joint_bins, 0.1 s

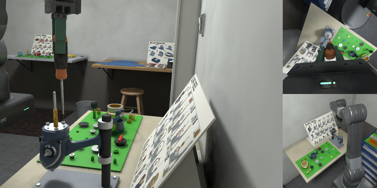R joints 23 28 76 -2 78 122, 483 -257 334, -3 -1 -100, -58 81 1, 31. Torso joints 471. Base. Camera 747 -768 373, -13 96 -25, 99 15 5

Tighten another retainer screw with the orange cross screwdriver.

128 127 129 127 125 83 1 128 128 128 128
